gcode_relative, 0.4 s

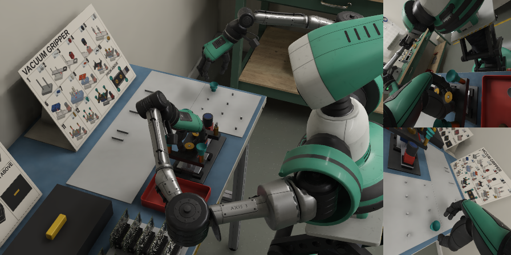R 506 -355 70, 7 -8 -99, 70 71 -1, 44, tips 15 18 124, 23 77 125, 6 76 125, -10 40 66, -21 39 59. L 440 45 107, 11 -13 -99, 74 68 -1, 22, tips 18 -29 124, 25 -65 126, 7 -66 125, -10 -40 63, -21 -39 56. Base. Camera 28 1087 1169, 27 -70 -66, -93 -36 0

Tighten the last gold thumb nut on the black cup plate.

T1 G91 G1 X0.0 Y0.0 Z0.0 A0.0 B0.0 C0.0 S44.0
T2 G91 G1 X-1.7 Y0.1 Z-1.2 A0.7 B0.1 C45.1 S26.3
T2 M100 (thumb) 0.1 3.0 0.2
T2 M100 (index) 0.1 -2.2 0.2
T2 M100 (middle) -0.1 -2.2 0.2
